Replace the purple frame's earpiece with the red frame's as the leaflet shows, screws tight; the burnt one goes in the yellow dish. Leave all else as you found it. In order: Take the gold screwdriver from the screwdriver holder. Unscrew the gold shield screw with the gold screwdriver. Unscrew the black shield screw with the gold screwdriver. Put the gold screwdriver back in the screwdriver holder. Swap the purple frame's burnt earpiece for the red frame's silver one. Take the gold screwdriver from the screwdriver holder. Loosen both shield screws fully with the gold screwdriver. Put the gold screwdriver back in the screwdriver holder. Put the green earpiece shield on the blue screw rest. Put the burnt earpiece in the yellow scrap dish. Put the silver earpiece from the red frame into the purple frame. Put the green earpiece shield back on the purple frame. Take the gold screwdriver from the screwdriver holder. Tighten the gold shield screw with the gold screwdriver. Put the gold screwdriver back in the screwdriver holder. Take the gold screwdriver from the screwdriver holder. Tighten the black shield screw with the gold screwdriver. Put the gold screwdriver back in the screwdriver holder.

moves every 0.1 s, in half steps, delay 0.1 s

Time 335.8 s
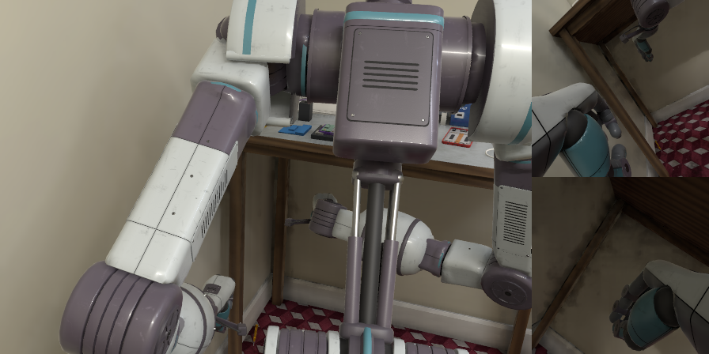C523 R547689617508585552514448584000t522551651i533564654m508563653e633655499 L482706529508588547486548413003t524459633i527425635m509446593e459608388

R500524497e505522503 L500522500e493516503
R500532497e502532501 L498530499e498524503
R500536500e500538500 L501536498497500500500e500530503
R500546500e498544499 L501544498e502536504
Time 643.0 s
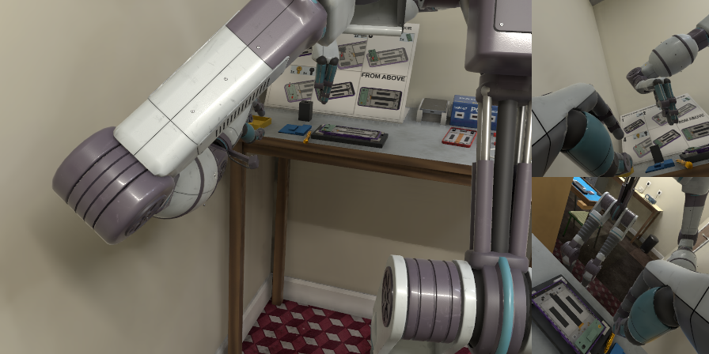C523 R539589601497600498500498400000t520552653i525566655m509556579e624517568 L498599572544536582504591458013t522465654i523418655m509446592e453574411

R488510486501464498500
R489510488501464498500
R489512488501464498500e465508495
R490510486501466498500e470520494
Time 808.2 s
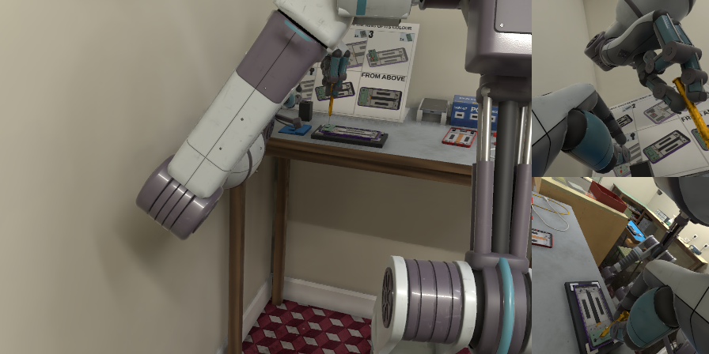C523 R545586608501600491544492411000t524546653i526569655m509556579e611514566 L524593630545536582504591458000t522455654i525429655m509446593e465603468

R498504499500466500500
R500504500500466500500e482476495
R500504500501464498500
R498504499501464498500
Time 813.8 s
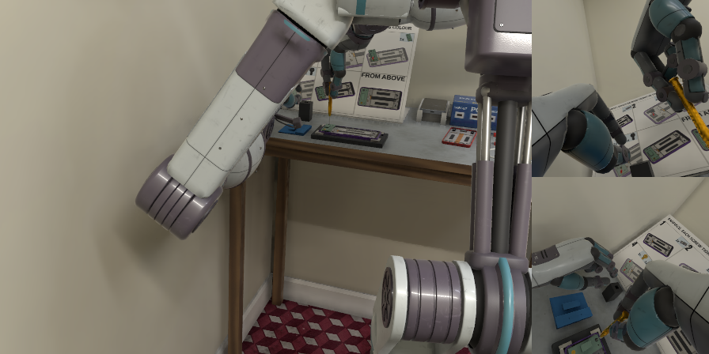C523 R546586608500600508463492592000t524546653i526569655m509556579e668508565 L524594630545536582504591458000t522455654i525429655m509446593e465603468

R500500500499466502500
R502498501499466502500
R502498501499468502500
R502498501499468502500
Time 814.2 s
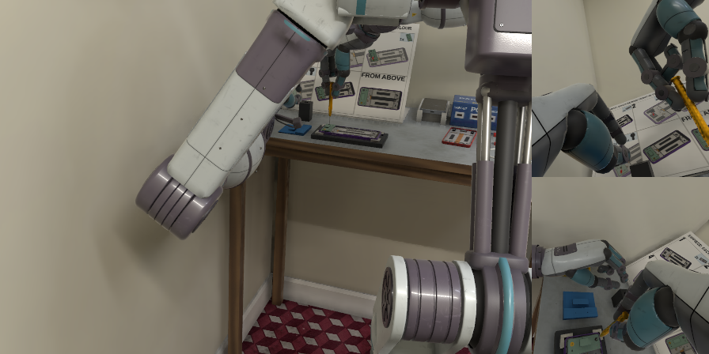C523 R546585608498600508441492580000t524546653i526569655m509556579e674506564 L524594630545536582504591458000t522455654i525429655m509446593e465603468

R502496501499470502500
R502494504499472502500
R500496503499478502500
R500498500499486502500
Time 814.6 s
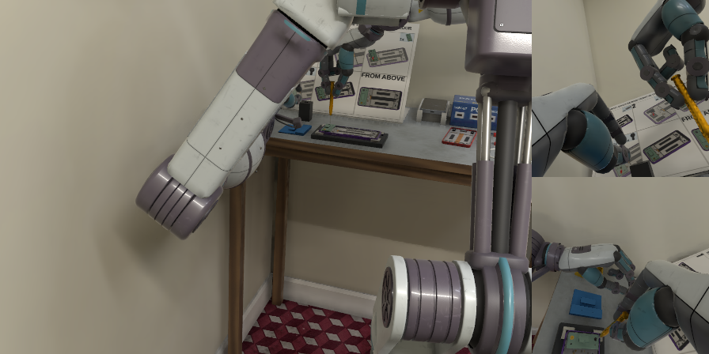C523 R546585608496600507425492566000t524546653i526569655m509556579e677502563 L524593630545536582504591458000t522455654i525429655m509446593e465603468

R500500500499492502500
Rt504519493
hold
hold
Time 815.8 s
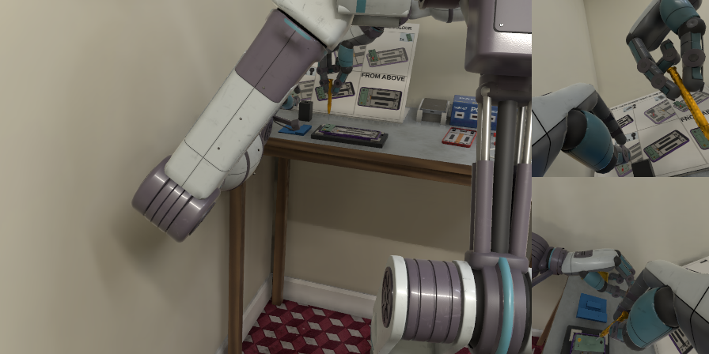C523 R544583604495600507424492564000t524546653i526569655m509556579e677501563 L523594627545536582504591458000t522455654i525429655m509446593e464602465

R492500477 L496502488
R492502477500504500500 L496502488
R493504483 L495502489
R493506485500502500500 L495502489
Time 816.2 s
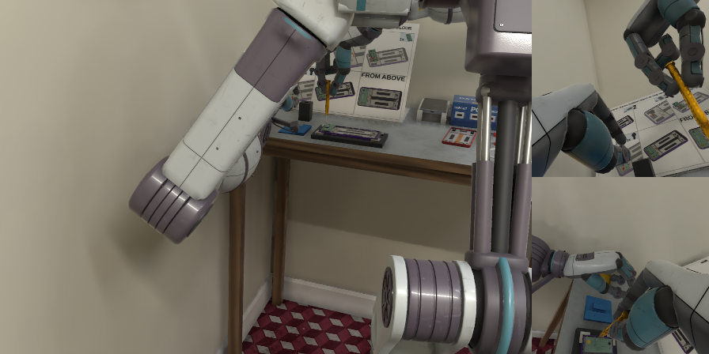C523 R542583599495600507426492567000t524546653i526569655m509556579e676502563 L522594624545536582504591458000t522455654i525429655m509446593e464602462

R495506489500504500500 L496500492
R497506493 L497500493
R500504497
L500500497
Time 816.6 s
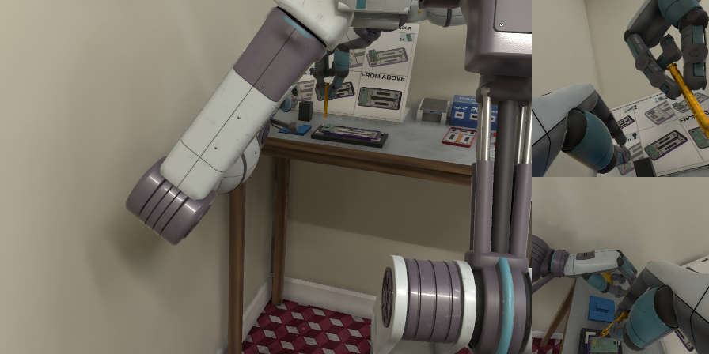C523 R542584597495600507427492568000t524546653i526569655m509556579e676504563 L521594622545536582504591458000t522455654i525429655m509446593e463601460

hold
hold
R502502501500504500500
R500504503501506498500
R500504503501504498500
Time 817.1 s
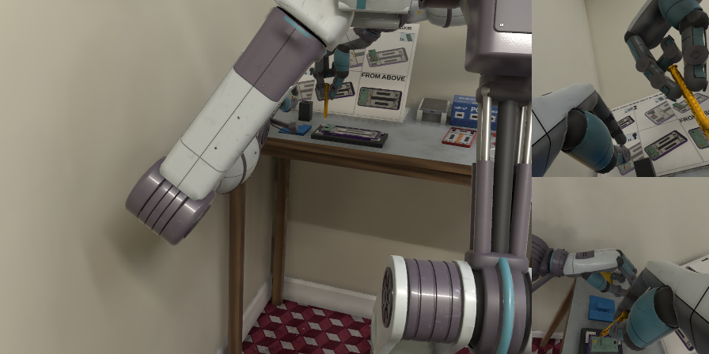C523 R542584597495600507428492569000t524546653i526569655m509556579e676505563 L521594622545536582504591458000t522455654i525429655m509446593e463601460

R500504500500504500500
hold
R500502500
hold
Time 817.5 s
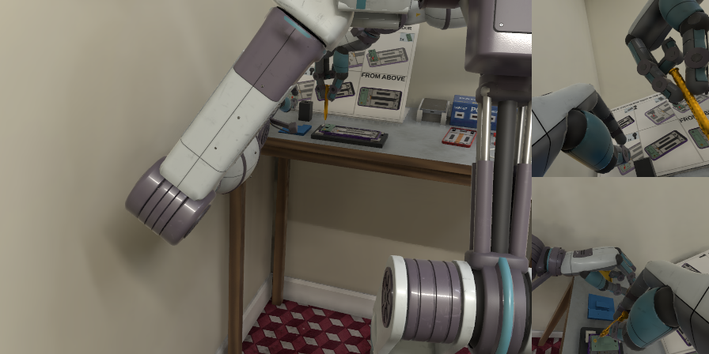C523 R542585597496600507430492571000t524546653i526569655m509556579e675506563 L521594622545536582504591458000t522455654i525429655m509446593e463601460

hold
R500500500501502498500
R500500500501504498500
R500500500500506500500
R500502500
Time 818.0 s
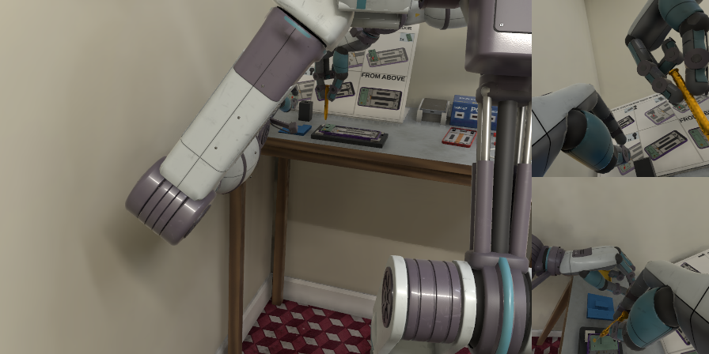C523 R542585598497600508431492572000t524546653i526569655m509556579e674506564 L521594622545536582504591458000t522455654i525429655m509446593e463601460

R500502500500504500500
R500502500500506500500
hold
hold
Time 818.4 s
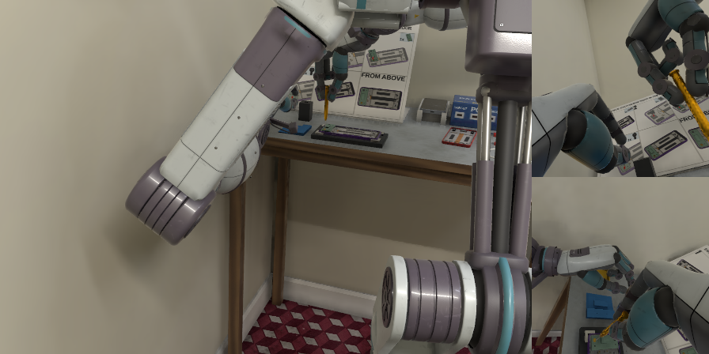C523 R542586598497600508434492574000t524546653i526569655m509556579e674507564 L521594622545536582504591458000t522455654i525429655m509446593e463601460

hold
R500500500500506500500
R500500500500512500500
R498502499500518500500
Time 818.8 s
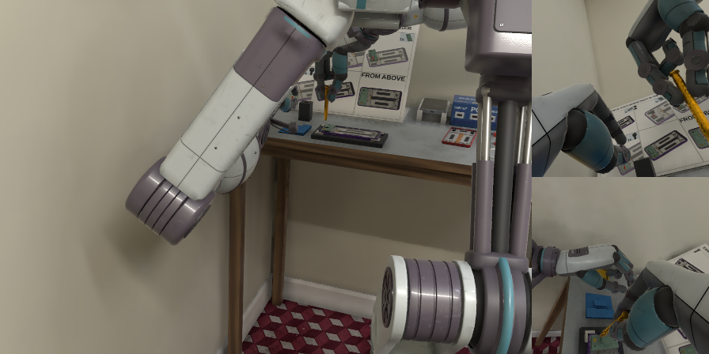C523 R542586598497600508435492576000t524546653i526569655m509556579e674507564 L521594622545536582504591458000t522455654i525429655m509446593e463601460

R500502497500524500500
R500502497500530500500t502519494
R500500500501534498500e470504508
R499500502501534498500
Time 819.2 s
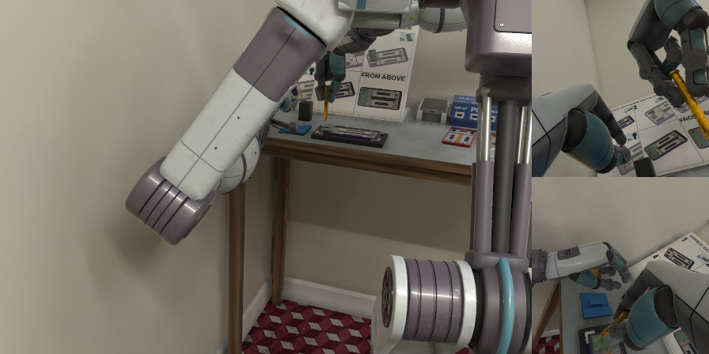C523 R542586597498600508449492586000t524546653i526569655m509556579e671510565 L521594622545536582504591458000t522455654i525429655m509446593e463601460

R497500500501534498500
R500502500500534497500
R500500500501534498500
R498500499501534498500
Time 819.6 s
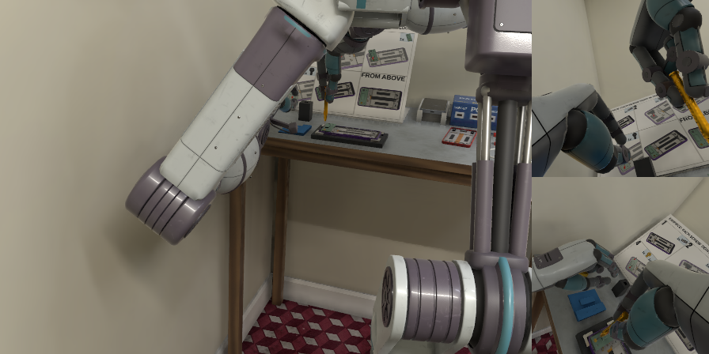C523 R542586597500600508473492596000t523546654i526569655m509556579e664512566 L521594622545536582504591458000t522455654i525429655m509446593e463601460

R498500499501534498500
R498500499501536498500
R498500499500536497500
R498500499500534497500
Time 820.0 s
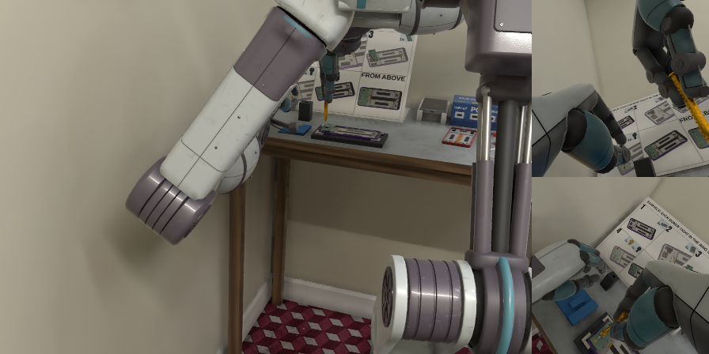C523 R542586597502600508498492600000t523546654i526569655m509556579e656514568 L521594622545536582504591458000t522455654i525429655m509446593e463601460

R498500499500534500500
R500502500500534500500
R500502500500534497500e456502503
R499500502500534497500e457512502
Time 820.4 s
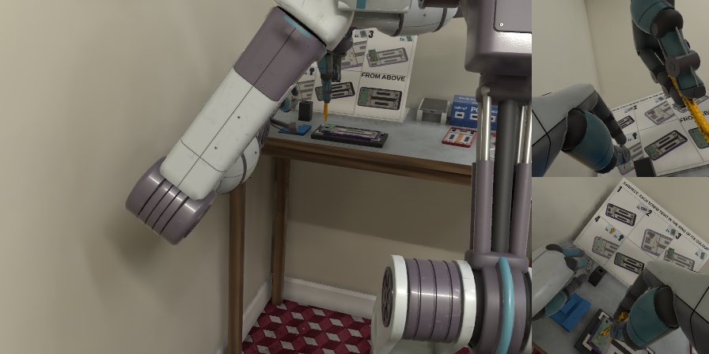C523 R542586597503600507524493597000t523546654i526569655m509556579e648517568 L521594622545536582504591458000t522455654i525429655m509446593e463601460

R497500500500534497500
R498502499501534498500
R497500500501534498500
R500500500500534497500
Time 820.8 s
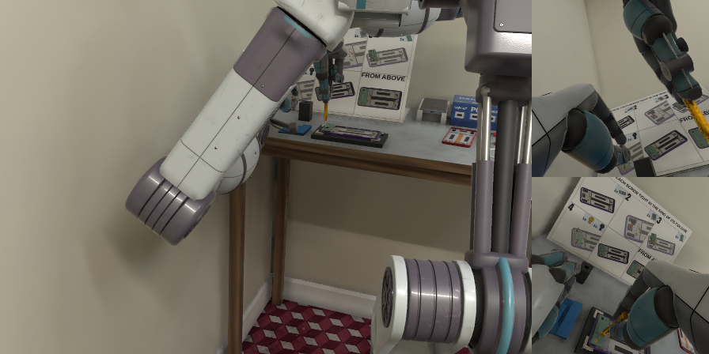C523 R542586597506600505547492588000t523546654i526569655m509556579e640520568 L521594622545536582504591458000t522455654i525429655m509446593e463601460

R500500500498534499500e464508499
R498500499500534500500t504519493e462480503
R498500499501534498500e461454504
R500498500501534498500e459448503
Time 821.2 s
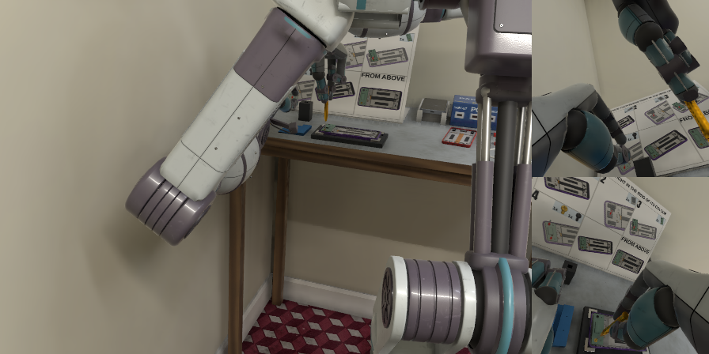C523 R542586597507600503568493573000t523546654i526569655m509556579e632521568 L521594622545536582504591458000t522455654i525429655m509446593e463601460

R500500500498534499500e460456501
R499500502498534499500e461462500
R499498502500534500500e464468499
R497498500500534500500e466472496
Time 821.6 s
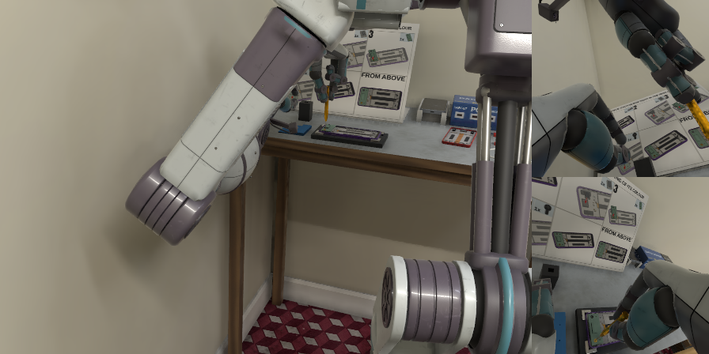C523 R542586597508600502584492553000t524546653i526569655m509556579e624511569 L521594622545536582504591458000t522455654i525429655m509446593e463601460

R500498500498534499500e469476495
R500500500498534499500e471478497
R500502500500534500500e473484496
R499498502500534500500e475484494
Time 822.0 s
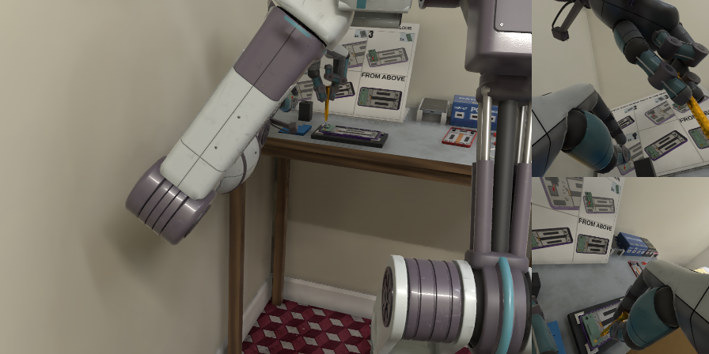C523 R542586596508600499595492529000t524546653i526569655m509556579e617506568 L521595622545536582504591458000t522455654i525429655m509446593e463601460

R499500502498534499500e476488496
R500504500498534499500e478494497
R497500500500534500500e483494496
R499498502500534500500e483494496
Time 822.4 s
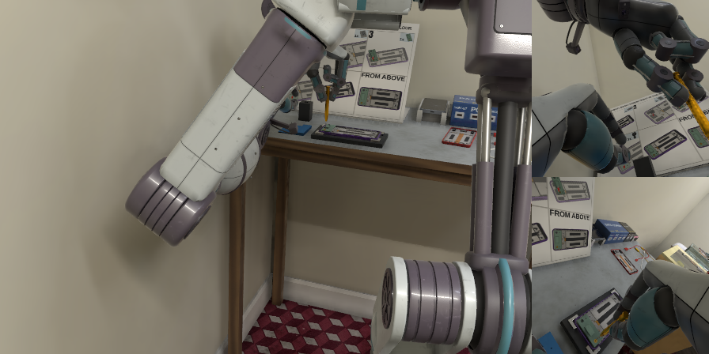C523 R541586596508600497600492504000t523546653i526569655m509556579e612504567 L521595622545536582504591458000t522455654i525429655m509446593e463602460

R502502501497532500500e488500496
R500500500500530500500
R500500500500528500500e491500499
R499500502500522500500 L500502500
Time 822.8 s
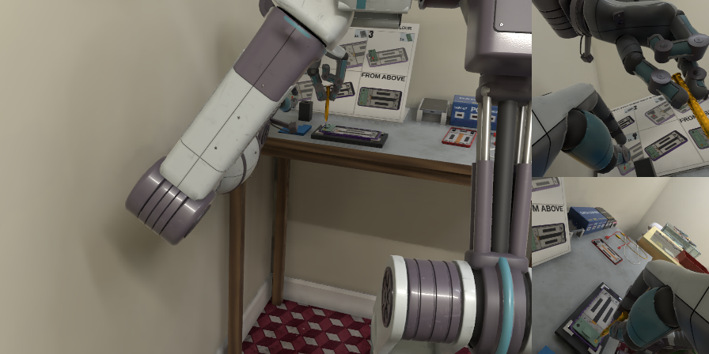C523 R541586597507600496598492480000t524546653i526569655m509556579e609503566 L521594622545536582504591458000t522455654i525429655m509446593e463601460

R500498503500514500500
R500500500
R500502500499502502500
R500500500
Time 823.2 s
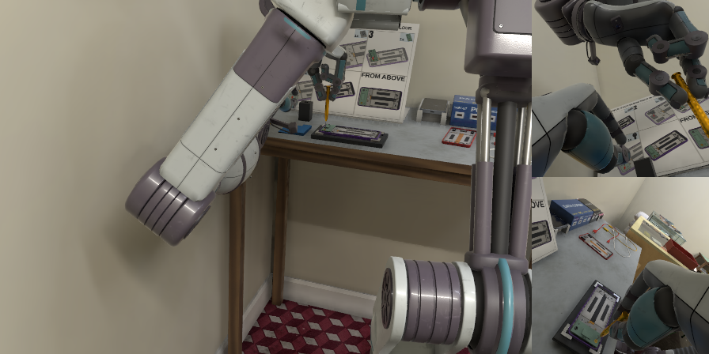C523 R541586597507600495595492469000t524546653i526569655m509556579e609504566 L521594622545536582504591458000t522455654i525429655m509446593e463602460

hold
hold
R500496500
R500494500
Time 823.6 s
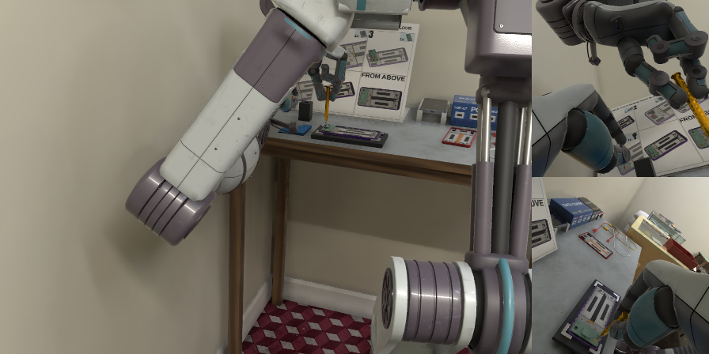C523 R541586597506600494595492468000t524546653i526569655m509556579e609504566 L521594622545536582504591458000t522455654i525429655m509446593e463602460

R500492500e497490498
R500494500
R497494500
hold
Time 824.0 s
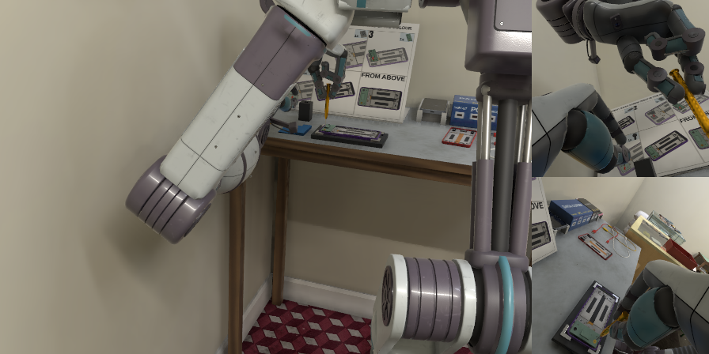C523 R541584597506600495595493468000t524546653i526569655m509556579e609502566 L521594622545536582504591458000t522455654i525429655m509446593e463601460

hold
hold
hold
R499496502
R497494500
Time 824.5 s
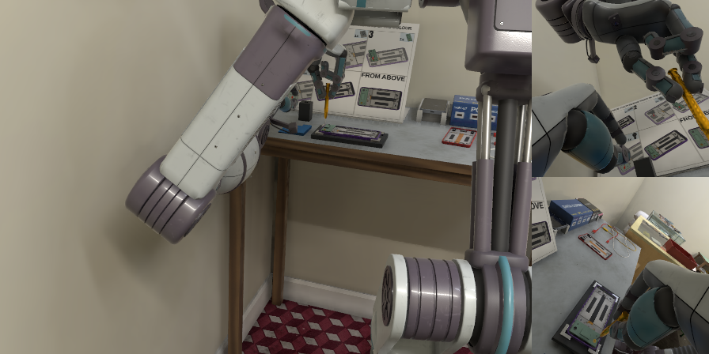C523 R541584597506600494595492468000t524546653i526569655m509556579e608502566 L521594622545536582504591458000t522455654i525429655m509446593e463601460

R498496499500492500500
R500500500500482500500
R502500501500472500500e505494503
R500500500501462498500e512500504
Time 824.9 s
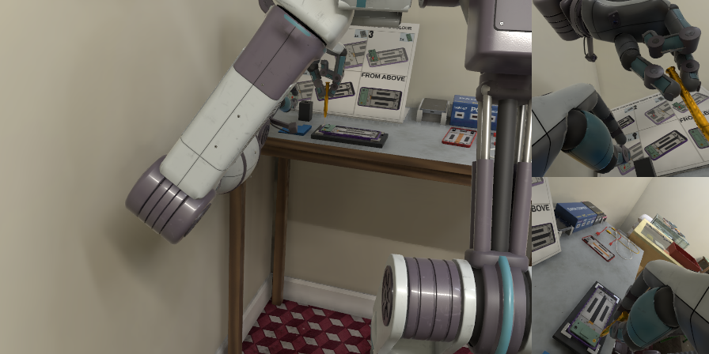C523 R541583597506600495596492475000t524546653i526569655m509556579e608501566 L521594622545536582504591458000t522455654i525429655m509446593e463601460

R501502498501450498500e521506505
R500498500500440500500e531508507
R501502498500430500500e545520509
R504502498502422501500e561532511
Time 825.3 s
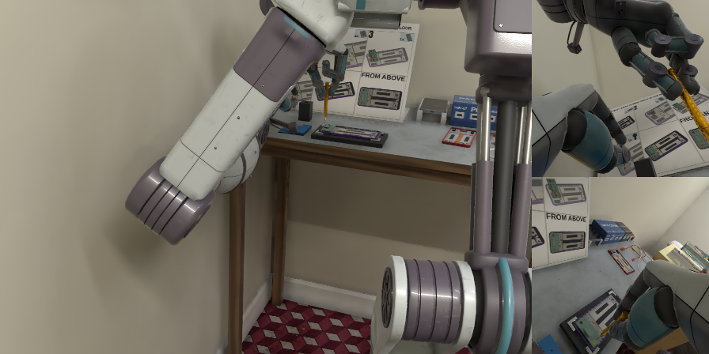C523 R541583597508600497599492510000t524546653i526569655m509556579e612502567 L521594622545536582504591458000t522455654i525429655m509446593e463601460

R502498497502418501500e570538508
R502502497502418501500e576538507
R502502497502418501500e584544505
R502502497500416503500e594548502
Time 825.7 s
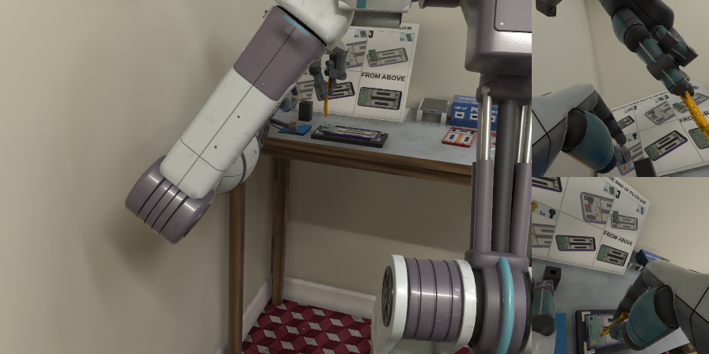C523 R541583597508600502576492564000t524546653i526569655m509556579e626509569 L521594622545536582504591458000t522455654i525429655m509446593e463601460

R503500500500416503500e596514499
R504500501502418501500
R504500501500418503500e597472494
R503502500498416503500e604488487
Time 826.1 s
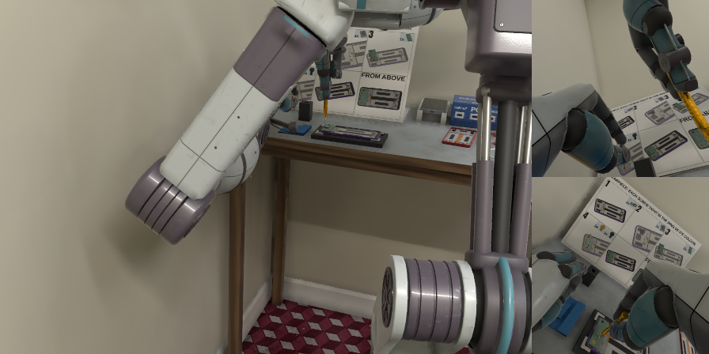C523 R542583597506600507525492597000t524546653i526569655m509556579e645511569 L521594622545536582504591458000t522455654i525429655m509446593e463601460

R504500501498416503500
R505498503499418504500
R504502501499426504500
R503500502499434504500
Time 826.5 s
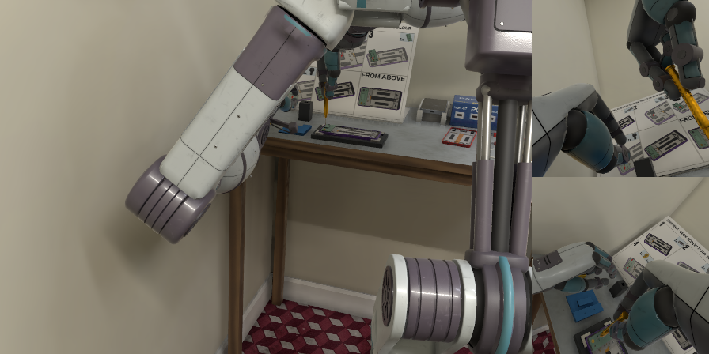C523 R542584597502600509464492593000t524546653i526569655m509556579e664507566 L521594622545536582504591458000t522455654i525429655m509446593e463601460

R500498503498444503500
R500500503498456503500
R502500501498468503500
R502500501498478503500
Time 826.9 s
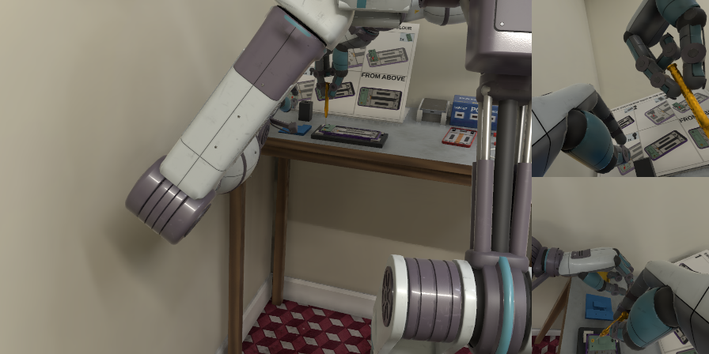C523 R542583597498600509429492570000t524546653i526569655m509556579e674502564 L521594622545536582504591458000t522455654i525429655m509446593e463601460

R500502503
R499506502497502500500
R500506500497508500500
R500504500499510502500
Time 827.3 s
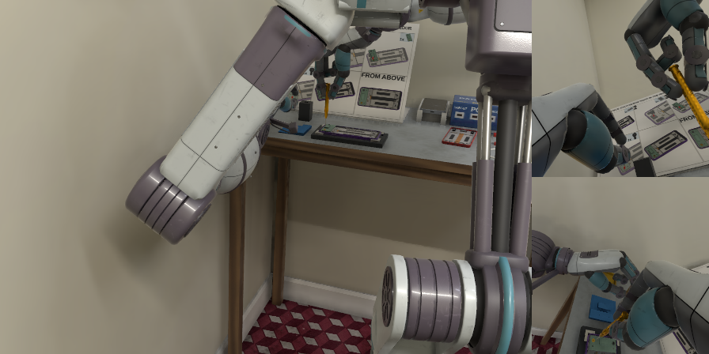C523 R542584597496600508423492563000t524546653i526569655m509556579e675501563 L521594622545536582504591458000t522455654i525429655m509446593e463601460

R500502500500510500500
R498502499500508500500
R498500499500506500500
hold
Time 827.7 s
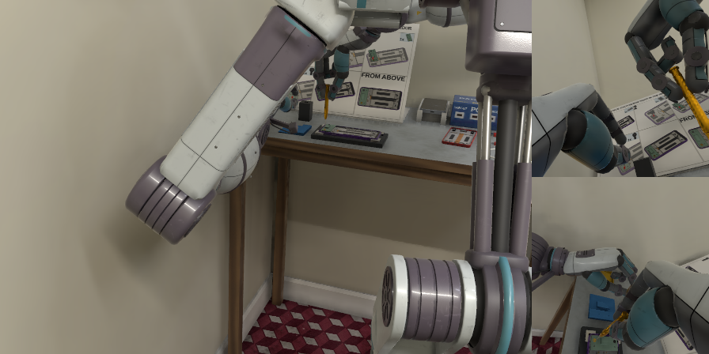C523 R542585597496600507428492569000t524546653i526569655m509556579e675503563 L521594622545536582504591458000t522455654i525429655m509446593e463601460

hold
hold
R501502498500502500500
hold
R500504500500504500500
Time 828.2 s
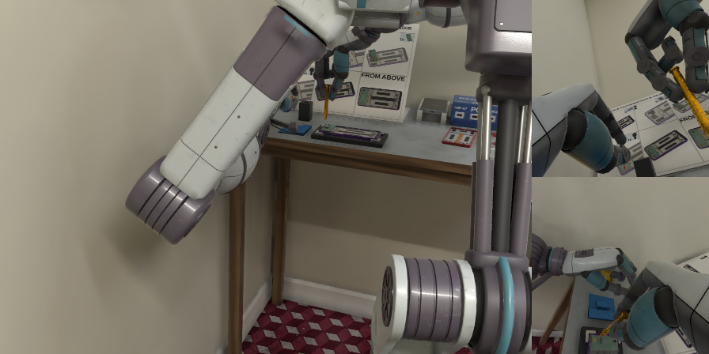C523 R542585597496600507429492570000t524546653i526569655m509556579e675504563 L521594622545536582504591458000t522455654i525429655m509446593e463601460

R500504500500506500500
R500504500500506500500
R500504500
R500504500500502500500
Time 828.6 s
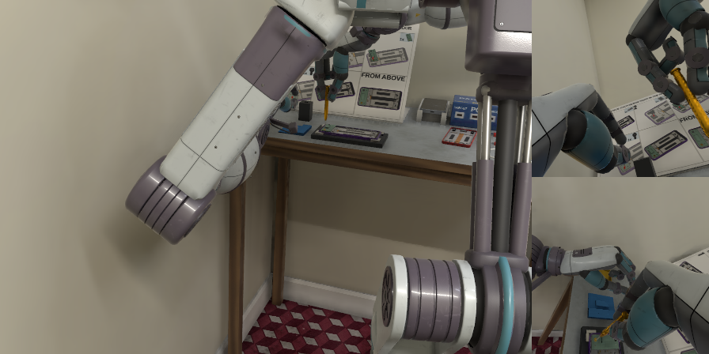C523 R542585597496600507431492572000t524546653i526569655m509556579e674505564 L521594622545536582504591458000t522455654i525429655m509446593e463601460

hold
hold
hold
hold
R500504500500506500500
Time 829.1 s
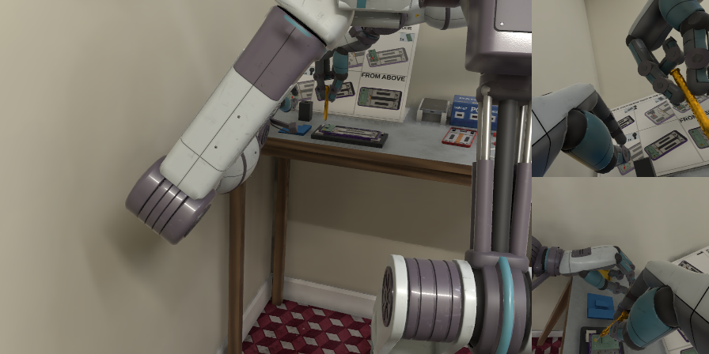C523 R542585597496600507432492573000t524546653i526569655m509556579e674505564 L521594622545536582504591458000t522455654i525429655m509446593e463601460

R500504500500512500500
R500504500501518498500
R500504500501524498500
R498504499500528500500
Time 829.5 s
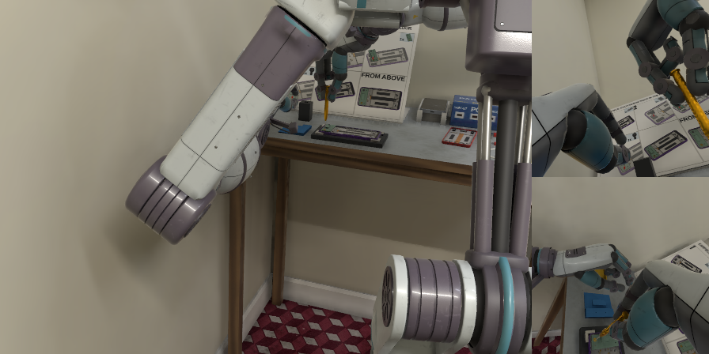C523 R542585597497600508440492580000t524546653i526569655m509556579e673507564 L521594622545536582504591458000t522455654i525429655m509446593e463601460

R498504499500530500500
R500504500501532498500
R497504500501534498500
R497504500500534497500
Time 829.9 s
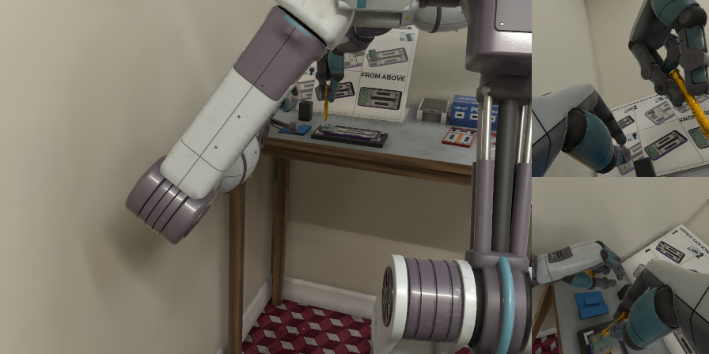C523 R542585597499600508459492591000t524546653i526569655m509556579e669510565 L521594622545536582504591458000t522455654i525429655m509446593e463601460

R498504499500532497500
R498504499501532498500
R500504500501534498500
R497504500501534498500
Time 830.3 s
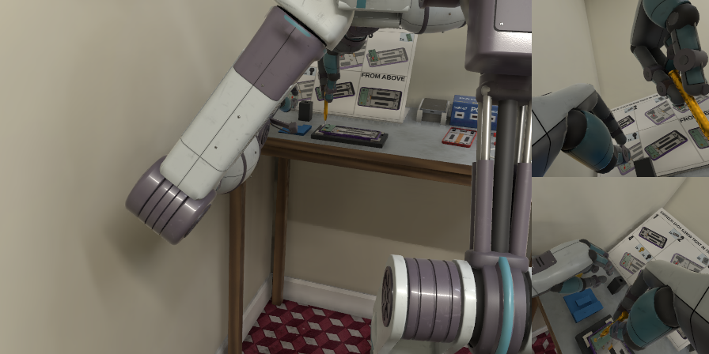C523 R542585597501600508483492598000t524546653i526569655m509556579e661512567 L521594622545536582504591458000t522455654i525429655m509446593e463601460

R497504500501532498500
R498502499500532497500
R500504500500532497500
R498504499501532498500
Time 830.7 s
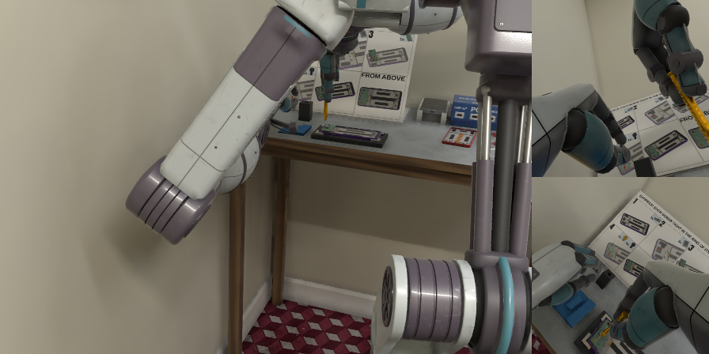C523 R542585597503600507507493600000t524546653i526569655m509556579e654514568 L521594622545536582504591458000t522455654i525429655m509446593e463601460

R500504500500534500500
R498504499498534499500
R499504502500534497500
R497504500501532498500
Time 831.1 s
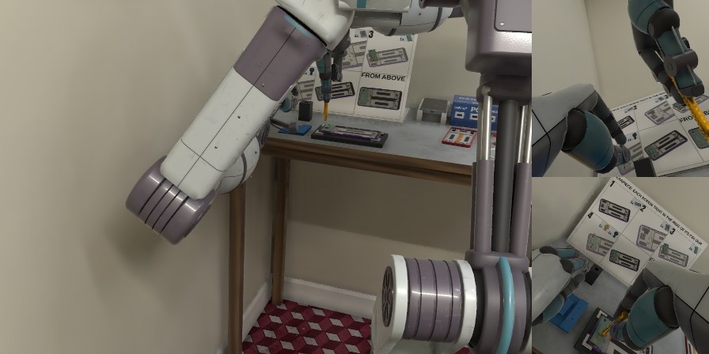C523 R542585597504600506531493595000t524546653i526569655m509556579e646517568 L521594622545536582504591458000t522455654i525429655m509446593e463601460

R497504500501532498500
R498504499500532497500
R500504500500534497500
R497504500501534498500
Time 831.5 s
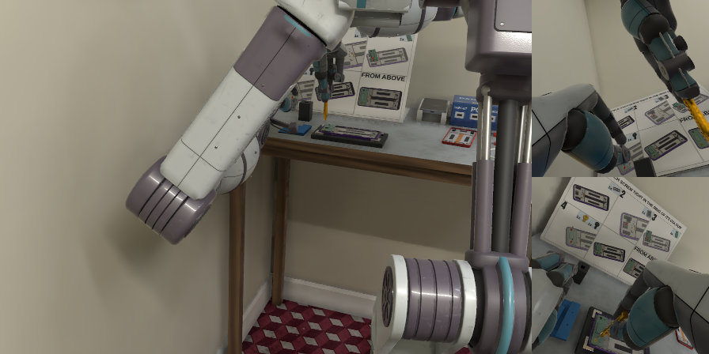C523 R542585597506600505555492583000t524546653i526569655m509556579e637522568 L521594622545536582504591458000t522455654i525429655m509446593e463601460

R497504500500532500500e464502499
R498504499498532499500e463472504
R502504501500532497500e462456505
R499502502500530497500e463458504
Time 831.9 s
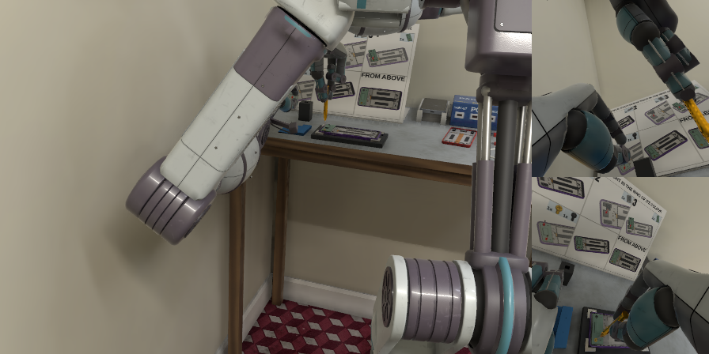C523 R541586597507600503571493570000t524546653i526569655m509556579e631520568 L521594622545536582504591458000t522455654i525429655m509446593e463601460

R499502502498528499500e470466501
R500504500500522500500e477476498
R502502501500514500500
R502504501498508499500e490492500
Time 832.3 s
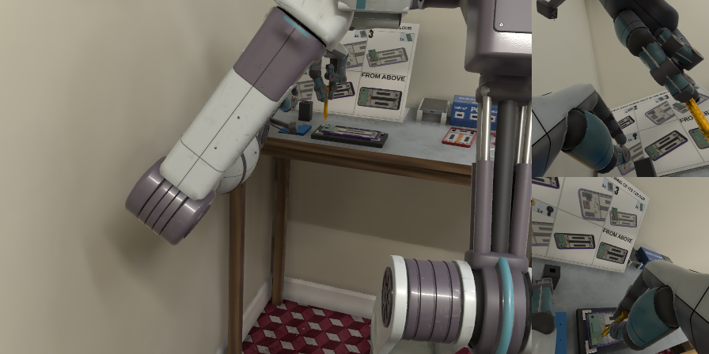C523 R541585597508600502583492555000t524546653i526569655m509556579e625512568 L521594622545536582504591458000t522455654i525429655m509446593e463601460

R500504500
R497502500500500500500
hold
hold
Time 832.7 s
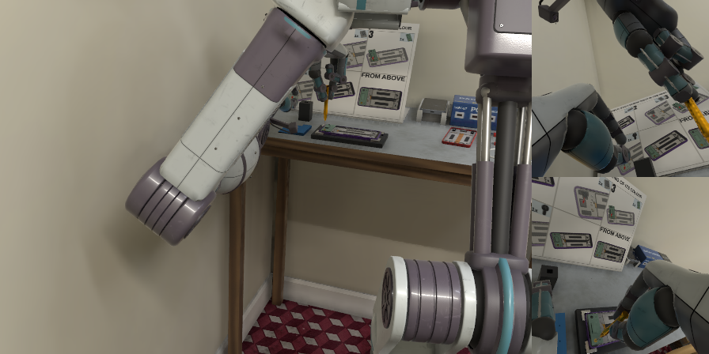C523 R541585597508600502584492554000t524546653i526569655m509556579e624511569 L521594622545536582504591458000t522455654i525429655m509446593e463601460

R500504500500504500500
R500504500500512500500e488492499
R500504500500518500500e481480499
R500504500498524499500e475478497
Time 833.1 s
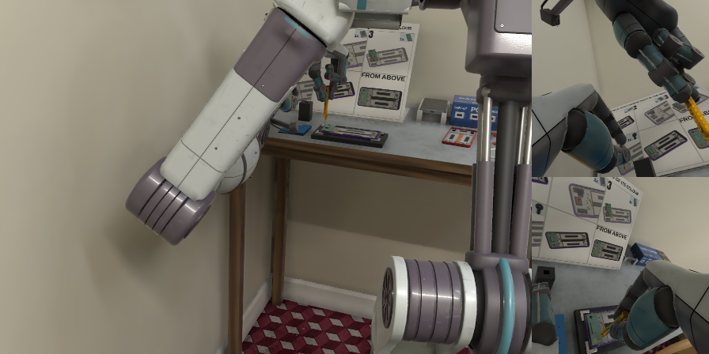C523 R541586597508600502587492549000t524546653i526569655m509556579e623511569 L521594622545536582504591458000t522455654i525429655m509446593e463601460

R498502499498530499500e473480496
R498502499500532500500e471482497
R499502502500532500500e473484496
R499502502498534499500e473486496
